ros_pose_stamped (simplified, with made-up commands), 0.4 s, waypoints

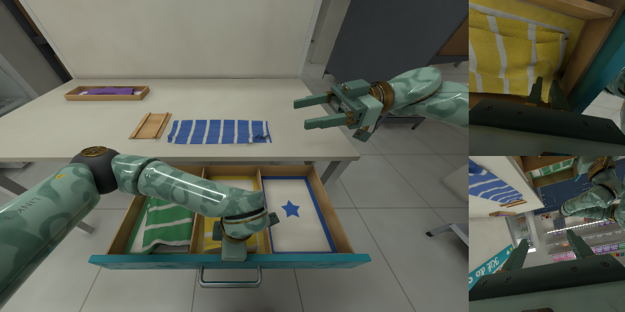R 552 -158 1004, 0 97 -22, -100 0 0, 76. L 363 19 725, 3 17 -98, -100 0 -3, 18. Base. Head 0 46. Camera 234 0 1191, 70 0 -72, 0 -100 0
right_pose: {position: {x: 0.5520, y: -0.1582, z: 1.0035}, orientation: {x: -0.553, y: 0.554, z: 0.441, w: 0.440}}
right_gripper: {position: 0.0759}
left_pose: {position: {x: 0.3626, y: 0.0191, z: 0.7249}, orientation: {x: -0.707, y: 0.702, z: 0.050, w: 0.072}}
left_gripper: {position: 0.0183}
base: {forward: 0.0000, left: 0.0000, turn_left: 0.000}
head: {pan: -0.001, tilt: 0.797}

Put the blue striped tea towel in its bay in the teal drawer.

right_pose: {position: {x: 0.5520, y: -0.1584, z: 1.0034}, orientation: {x: -0.553, y: 0.554, z: 0.441, w: 0.440}}
left_pose: {position: {x: 0.3694, y: 0.0187, z: 0.8037}, orientation: {x: -0.689, y: 0.720, z: 0.040, w: 0.073}}
left_gripper: {position: 0.0233}
base: {forward: 0.0000, left: -0.0002, turn_left: 0.000}
